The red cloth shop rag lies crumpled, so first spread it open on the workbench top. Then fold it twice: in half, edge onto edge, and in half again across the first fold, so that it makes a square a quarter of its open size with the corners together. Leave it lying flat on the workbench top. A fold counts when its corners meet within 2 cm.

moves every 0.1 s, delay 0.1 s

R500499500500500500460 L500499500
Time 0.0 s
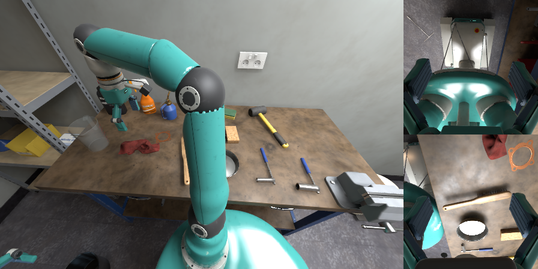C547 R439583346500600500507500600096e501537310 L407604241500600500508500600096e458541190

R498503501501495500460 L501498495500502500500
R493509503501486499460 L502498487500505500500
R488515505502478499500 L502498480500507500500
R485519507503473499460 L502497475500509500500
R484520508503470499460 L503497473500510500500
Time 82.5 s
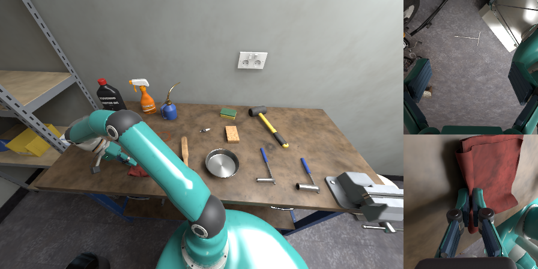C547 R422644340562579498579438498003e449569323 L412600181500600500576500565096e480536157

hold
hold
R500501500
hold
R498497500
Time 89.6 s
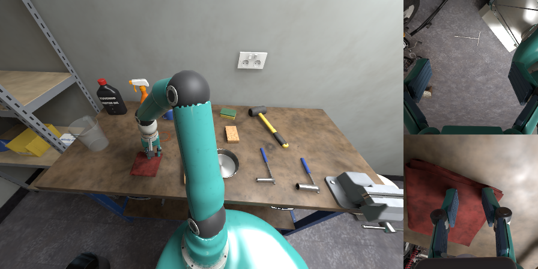C547 R443644353490599497594511532034e494542320 L412600181500600500576500565096e480536157

R500488500
R500475499
R501464495500503498500
R502457491500507497500
R503457489501510496500
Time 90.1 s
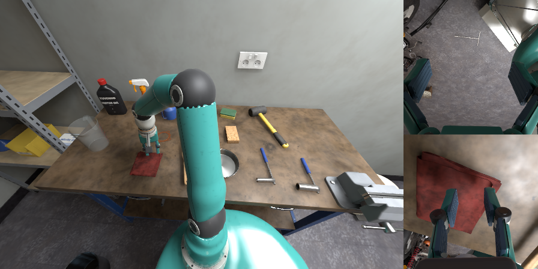C547 R443632351492600497595509529035e499539314 L412600181500600500576500565096e480536157

R504459487501511495500
R504463488500511496500
R503468489500509496500
R502475491500507497500
R501481493500506498500
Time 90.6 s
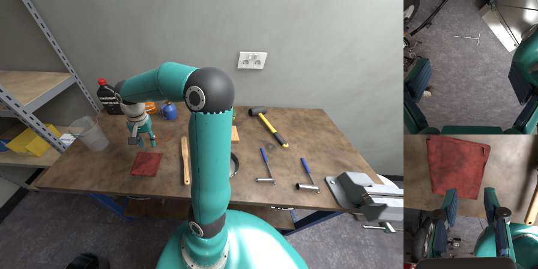C547 R445613345499600500599501511035e506536308 L412600181500600500576500565096e480536157

R501489497
R501496499500501499500
R501499500
hold
hold
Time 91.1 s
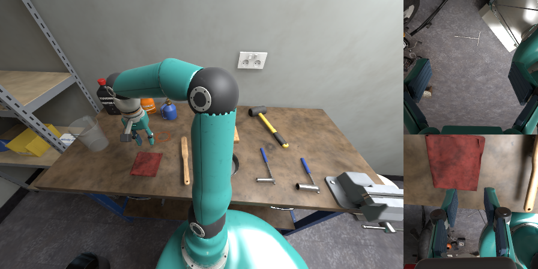C547 R445609343500600500600500506035e506536308 L412600181500600500576500565096e480536157

hold
hold
hold
R500499500
hold
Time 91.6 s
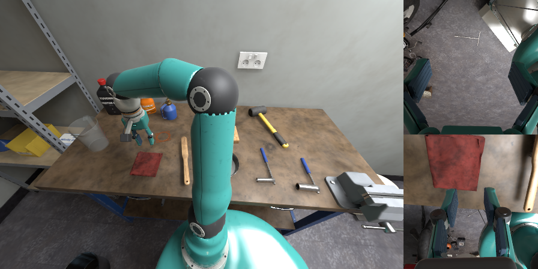C547 R445609343501600500600499506035e506536308 L412600181500600500576500565096e480536157

hold
hold
hold
hold
hold
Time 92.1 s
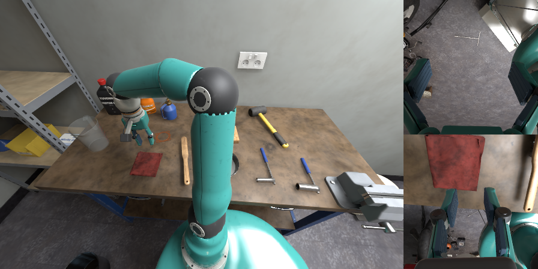C547 R445609343501600500600499506035e506536308 L412600181500600500576500565096e480536157

done
